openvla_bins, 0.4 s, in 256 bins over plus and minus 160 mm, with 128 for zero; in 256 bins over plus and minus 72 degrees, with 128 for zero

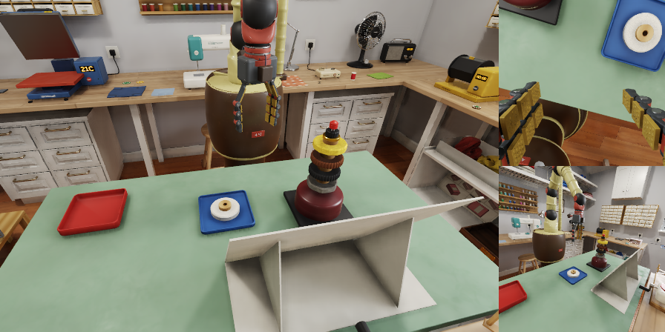R 18 -124 735, -1 82 57, -86 29 -43, 94. Base. Camera 547, 0 -82 -57

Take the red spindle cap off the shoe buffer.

183 105 81 128 115 118 96 128 128 128
